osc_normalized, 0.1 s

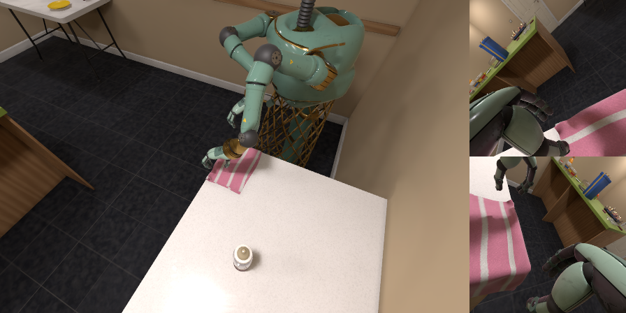R 316 111 75, -4 9 -99, 99 -11 -5, 43, tips 12 12 104, 18 67 105, 3 67 105. L 461 271 76, 1 0 -100, -90 43 -1, 43, tips 13 -11 104, 18 -67 105, 3 -67 105. Camera 539 676 714, -19 -54 -82, -94 33 0

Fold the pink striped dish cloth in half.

[0.020, 0.022, -0.005, -0.001, -0.008, 0.112, -0.07, 0.000, 0.000, 0.000, 0.000, 0.000, 0.000, 0.000, 0.000, 0.000, -0.040, 0.003, -0.003, -0.004, 0.000, 0.092, -0.07, 0.000, 0.000, 0.000, 0.000, 0.000, 0.000, 0.000, 0.000, 0.000]
